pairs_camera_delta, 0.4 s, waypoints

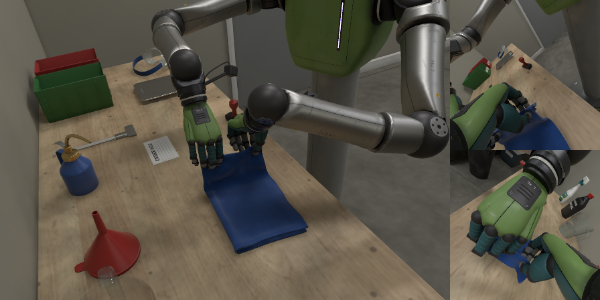R -28 20 824, 6 76 65, 33 60 -73, 5, tips 15 41 122, 20 61 125, 4 61 125, -12 56 121, -28 57 110. L 70 -1 840, 6 76 64, 32 59 -74, 5, tips 16 -40 123, 21 -60 125, 4 -61 125, -13 -57 122, -27 -58 109. Camera 1476, -9 -81 -58

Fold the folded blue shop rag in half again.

R: position x=+2 y=+0 z=-9 rotation rx=+0.6 ry=-0.9 rz=+0.3 grip=-5 thumb thumb_x=+2 thumb_y=+14 thumb_z=-6 index index_x=-1 index_y=-11 index_z=-4 middle middle_x=+0 middle_y=-5 middle_z=-2 ring ring_x=+0 ring_y=+0 ring_z=+0 little little_x=+0 little_y=+0 little_z=+0 | L: position x=+2 y=-1 z=-7 rotation rx=+1.0 ry=-0.3 rz=+0.2 grip=-5 thumb thumb_x=+1 thumb_y=-15 thumb_z=-6 index index_x=+0 index_y=+9 index_z=-4 middle middle_x=-1 middle_y=+4 middle_z=-2 ring ring_x=+0 ring_y=+0 ring_z=+0 little little_x=+0 little_y=+0 little_z=+0
